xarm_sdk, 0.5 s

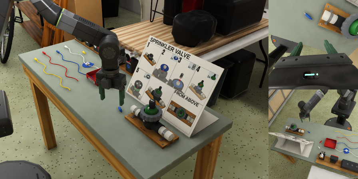R 563 -279 123, 0 1 -100, 62 -79 0, 77. Camera 245 -1141 770, 36 75 -55, 90 -44 0
arm.set_servo_cartesian([562.7, -279.3, 122.6, -179.9, -0.4, 38.0])
arm.set_gripper_position(598)

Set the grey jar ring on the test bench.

arm.set_servo_cartesian([604.5, -312.9, 154.3, -179.8, 0.0, 16.4])
arm.set_gripper_position(767)
